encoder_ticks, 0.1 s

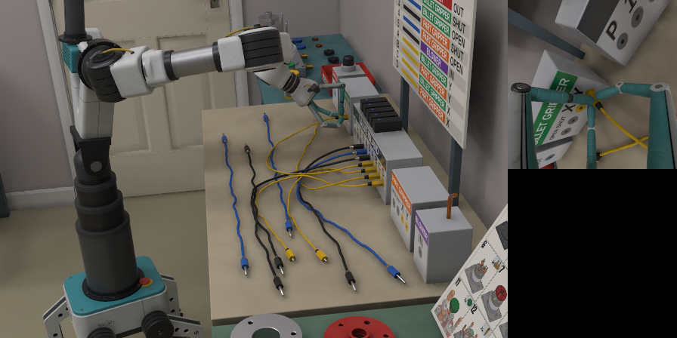R joints 111 36 -115 101 -138 72 100, 749 -197 40, 75 -26 -61, -58 20 -79, 7, tips 0 -4 161, 12 5 166, -13 5 166. Torso joints 251. Base. Camera -251 -1905 877, 33 83 -45, 91 -40 -6
3313,2456,735,3201,483,2863,3181,7,0,-4,161,12,5,166,-13,5,166,251,0,0,2048

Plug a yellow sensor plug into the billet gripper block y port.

3317,2457,737,3212,486,2870,3184,5,0,-4,161,12,5,166,-13,5,166,251,0,0,2048
